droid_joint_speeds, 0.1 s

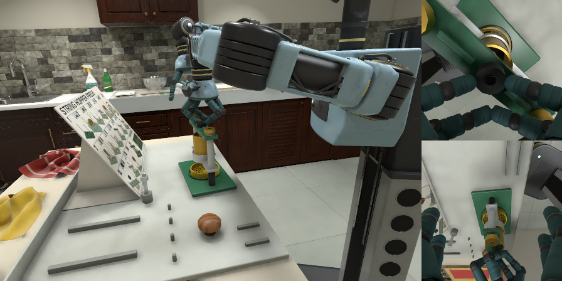R joints 114 22 -100 67 -55 93 23, 527 -72 241, -10 24 -97, -92 -38 0, 112, tips 18 -66 131, 19 66 131, -19 66 131, -19 -66 131. L joints 107 29 -92 98 -75 94 50, 449 70 174, 0 0 -100, 94 -33 0, 25, tips 19 19 109, 19 -22 109, -19 -6 108, -19 6 108. Torso joints 657. Base. Camera 295 754 377, 19 -92 -34, -98 -18 -4

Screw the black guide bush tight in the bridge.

[0.00, 0.00, 0.00, 0.00, 0.00, 0.00, 0.00, 0.00, 0.000, 0.000, 0.000, 0.000, 0.000, 0.000, 0.000, 0.000, 0.000, 0.000, 0.000, 0.000, -0.06, 0.04, 0.06, 0.08, -0.05, 0.02, -0.67, 0.91, 0.000, 0.000, 0.000, 0.000, 0.000, 0.000, 0.000, 0.000, 0.000, 0.000, 0.000, 0.000, 0.000, 0.000, 0.000, 0.00]
